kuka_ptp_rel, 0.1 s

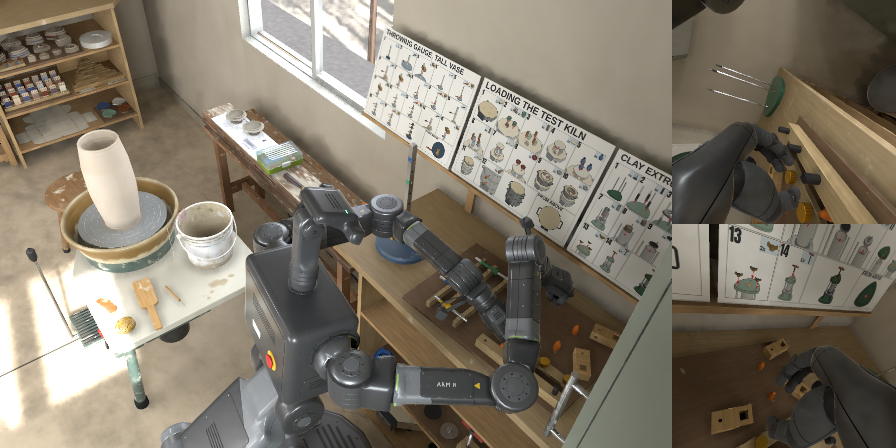R joints 97 35 -63 89 56 -102 78, 604 -198 202, 6 18 -98, 85 -53 -4, 36, tips 15 21 124, 24 72 125, 6 72 125, -10 40 66, -21 39 59. L joints 95 0 -86 84 63 -46 -3, 499 -229 94, 47 -14 -87, 0 99 -15, 25, tips 15 -27 124, 23 -67 125, 6 -67 125, -10 -40 66, -21 -39 60. Torso joints 219. Base. Camera -293 -838 1315, 33 67 -67, 90 -44 0

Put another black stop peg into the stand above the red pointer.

R: GRIP(35.4)
L: PTP_REL {A1 -0.95, A2 -0.03, A3 -0.55, A4 0.35, A5 -1.86, A6 0.62, A7 0.82}
